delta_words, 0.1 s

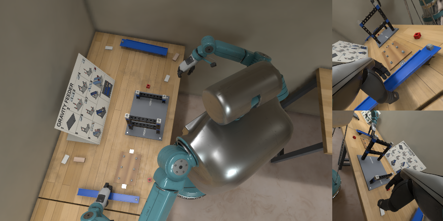R 154 1071 626, 0 100 0, -93 0 -37, 21, tips 15 22 125, 15 73 125, 6 43 74. L -238 1238 0, 0 100 0, -13 0 -99, 50, tips 15 -14 124, 21 -80 126, 3 -79 125. Base. Camera 1282, 4 93 36, 100 -5 0

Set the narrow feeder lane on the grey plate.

R open 1t500500500i500500500m500500500 L right 1 down 2 close 3t500498500i500501500m500501500 B500500500
